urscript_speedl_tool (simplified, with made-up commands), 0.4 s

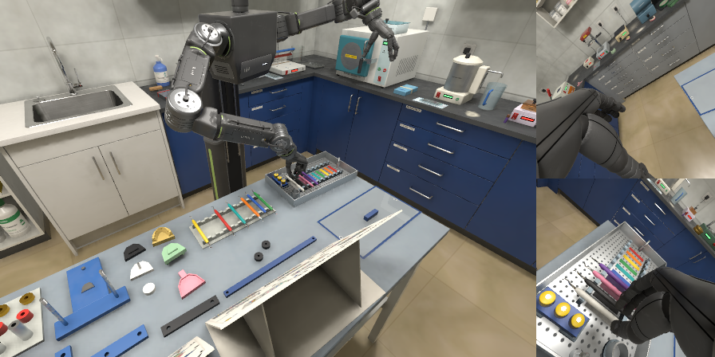R 94 571 797, -6 100 -4, 83 7 55, 13, tips 12 26 104, 20 52 105, 5 52 105, -8 34 54, -18 33 49. L 393 208 1009, 0 100 0, -80 0 60, 81, tips 13 10 103, 18 -89 104, 3 -90 105, -11 -90 102, -24 -88 86. Base. Camera 647, 0 60 80, 100 0 0

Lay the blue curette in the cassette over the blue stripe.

right: speedl(in_tool([-0.020, -0.238, 0.015, -0.18, -0.02, -0.06]), a=5)
right: rq_move(213)
right: set_thumb([0.000, 0.000, 0.000])
right: set_index([0.000, 0.000, 0.000])
right: set_middle([0.000, 0.000, 0.000])
right: set_ring([0.000, 0.000, 0.000])
right: set_little([0.002, -0.002, 0.003])
left: speedl(in_tool([0.001, 0.000, 0.000, 0.00, 0.00, 0.00]), a=5)
left: rq_move(0)
left: set_thumb([0.000, 0.000, 0.000])
left: set_index([0.000, 0.000, 0.000])
left: set_middle([0.000, 0.000, 0.000])
left: set_ring([0.000, 0.000, 0.000])
left: set_little([0.000, 0.000, 0.000])
set_base([0.000, 0.000, 0.000])
